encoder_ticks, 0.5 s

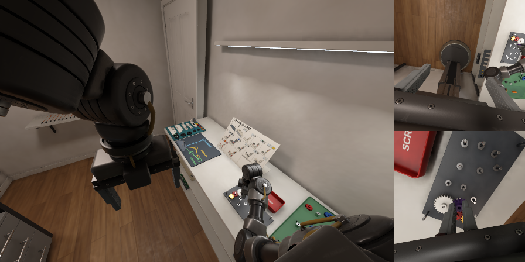R joints 14 -3 47 100 -37 -112 124, 411 -444 67, -1 0 -100, -72 70 1, 13. L joints 141 4 -93 119 -60 43 -144, 317 -1 537, 0 0 -100, 0 -100 0, 110. Torso joints 935. Base. Head -23 34. Camera 132 -34 799, 76 -32 -57, -39 -92 0
2212,2010,2579,3183,1625,775,3460,13,3655,2089,987,3403,1370,2542,414,110,935,0,0,2048,1788,2440

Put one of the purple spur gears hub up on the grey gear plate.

2207,2017,2561,3160,1625,803,3476,0,3655,2089,987,3403,1369,2542,414,110,935,0,0,2048,1788,2440
